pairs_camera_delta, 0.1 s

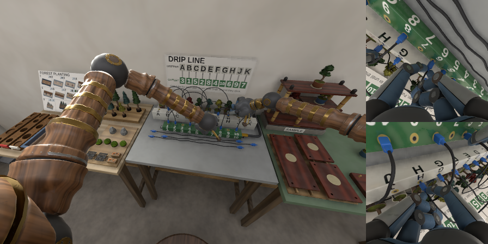R 313 -70 933, -41 12 90, -41 -91 -7, 0, tips 0 32 124, 10 0 177, 0 -27 67, -11 0 178. L 146 9 903, 14 3 99, -14 99 -2, 0, tips 0 -33 125, 11 0 178, 0 27 67, -11 0 178. Base. Camera 702, 0 -73 -68

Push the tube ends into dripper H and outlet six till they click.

R: position x=+1 y=+3 z=+2 rotation rx=-0.1 ry=+0.0 rz=+0.0 thumb thumb_x=+0 thumb_y=+1 thumb_z=-4 index index_x=-11 index_y=-1 index_z=-6 middle middle_x=+1 middle_y=+35 middle_z=-41 ring ring_x=+8 ring_y=-1 ring_z=-4 | L: position x=+0 y=+2 z=+1 grip=+1 thumb thumb_x=+0 thumb_y=-2 thumb_z=-4 index index_x=-9 index_y=+0 index_z=-5 middle middle_x=+1 middle_y=-35 middle_z=-41 ring ring_x=+9 ring_y=+1 ring_z=-5 | base forward=+0 left=+0 turn_left=+0.0
